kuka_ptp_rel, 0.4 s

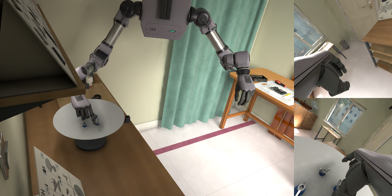R joints 17 27 82 65 -62 -50, 580 -343 178, 22 19 -95, 73 61 30, 69, tips 18 -11 123, 26 103 125, 5 44 74, -11 40 66, -27 38 59. L joints -1 43 124 27 -82 33, 461 420 307, 0 0 -100, -98 -20 0, 23, tips 15 -28 124, 22 -66 125, 5 -65 125, -11 -40 66, -27 -38 60. Torso joints 630. Base. Camera 1473 -64 857, -87 1 -50, -5 99 9

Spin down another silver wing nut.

R: PTP_REL {A1 -5.17, A2 4.97, A3 3.99, A4 5.08, A5 2.02, A6 0.32}
R: GRIP(68.3)
R: SET_thumb({thumb_x -1.8, thumb_y -0.9, thumb_z -0.8})
L: PTP_REL {A1 -0.18, A2 0.27, A3 0.06, A4 0.12, A5 0.14, A6 0.18}
